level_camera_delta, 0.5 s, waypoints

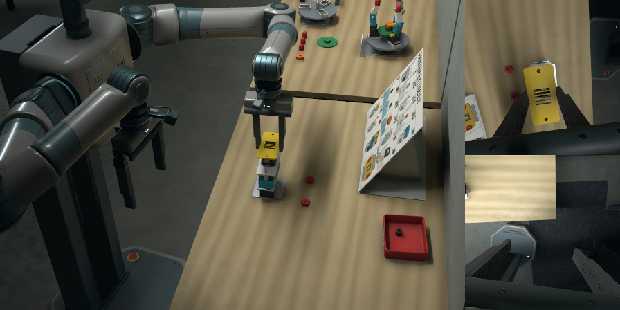R -241 970 1113, 0 100 0, -40 0 -92, 128. L 52 1163 1482, 1 100 0, -98 1 21, 54. Base. Camera 1333, -3 63 78, 100 5 0

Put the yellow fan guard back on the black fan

R501500500500500500500 L497507500500500501488
